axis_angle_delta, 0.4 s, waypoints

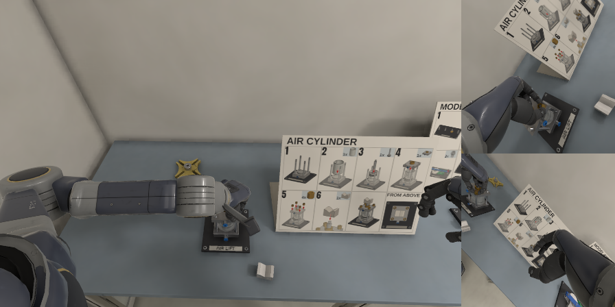R 402 -293 290, 0 0 -100, 87 50 0, 34, tips 15 22 125, 23 71 125, 6 71 125, -10 41 66, -21 39 60. L 414 86 128, 0 1 -100, -94 35 0, 1, tips 16 -35 124, 16 -57 125, 6 -44 70, -10 -40 62, -21 -39 56. Base. Head 15 45. Camera 111 20 667, 68 18 -71, 26 -97 0

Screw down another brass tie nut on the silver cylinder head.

right position: 0.0 0.0 0.0; rotation: -0.98 0.20 -0.08 0.1; gripper: 3.4; thumb: 0.0 0.0 0.0; index: 0.0 0.0 0.0; ring: 0.0 0.0 -0.1; little: 0.0 0.0 0.0
left position: -0.1 0.1 -0.1; rotation: -0.01 0.01 -1.00 38.0; gripper: 0.0; thumb: 0.0 -1.3 -0.4; index: 0.2 1.3 -0.5; middle: 0.0 0.0 -0.4; ring: 0.0 0.0 -0.4; little: 0.0 0.0 -0.3
base: 0.0 0.0 0.0
head: 0.0 -0.1
